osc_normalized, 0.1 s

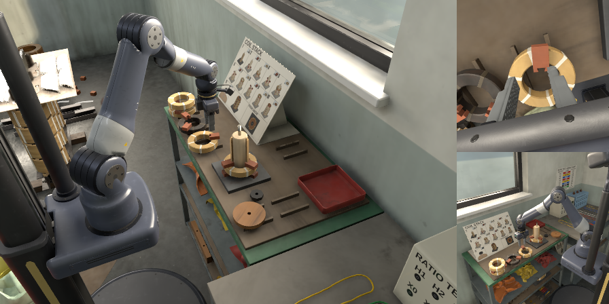R 467 292 109, 0 0 -100, -5 -100 0, 40. Base. Camera 119 -799 881, 28 73 -62, 92 -39 -4

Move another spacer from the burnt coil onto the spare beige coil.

[-0.050, 0.071, 0.014, 0.000, 0.000, 0.161, 0.27, 0.000, 0.000, 0.000]
